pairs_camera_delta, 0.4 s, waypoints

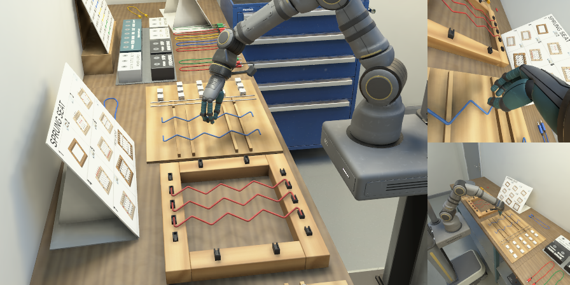R -3 -69 1410, 0 86 51, -58 41 -70, 11, tips 13 28 105, 20 51 105, 5 51 105. Base. Camera 743, -2 -86 -51

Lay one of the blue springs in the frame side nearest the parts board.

position x=-15 y=-36 z=+110 rotation rx=+0.2 ry=+0.3 rz=-1.3 grip=-1 thumb thumb_x=+0 thumb_y=+0 thumb_z=+0 index index_x=+0 index_y=-1 index_z=+0 middle middle_x=+0 middle_y=-1 middle_z=+0 | base forward=+0 left=+0 turn_left=+0.0
